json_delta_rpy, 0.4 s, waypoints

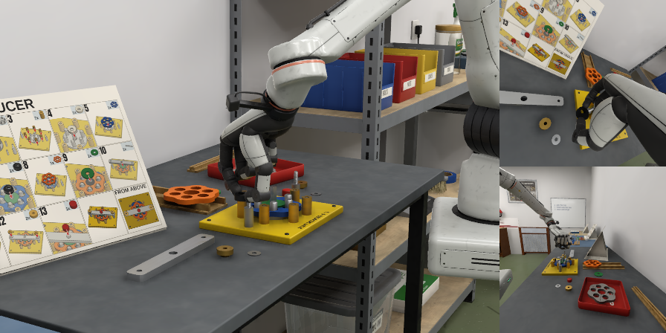R 513 285 82, 0 1 -100, 70 -72 -1, 15, tips 24 41 154, 25 91 156, 9 63 89, -15 60 80, -31 59 72. Base. Camera 159 1693 501, 23 -94 -24, -97 -24 0

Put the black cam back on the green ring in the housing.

{"arm": {"position": {"x": -16.6, "y": -97.7, "z": 11.8}, "rotation": {"roll": -0.5, "pitch": 0.0, "yaw": 1.1}, "grip": 0.00, "thumb": {"thumb_x": 0.8, "thumb_y": 6.2, "thumb_z": -2.3}, "index": {"index_x": 1.0, "index_y": -6.1, "index_z": -2.0}, "middle": {"middle_x": 0.0, "middle_y": -0.6, "middle_z": 0.3}, "ring": {"ring_x": -0.2, "ring_y": 1.2, "ring_z": -0.6}, "little": {"little_x": 0.8, "little_y": -0.4, "little_z": 0.3}}, "base": {"forward": 0.4, "left": -0.5, "turn_left": 0.0}}
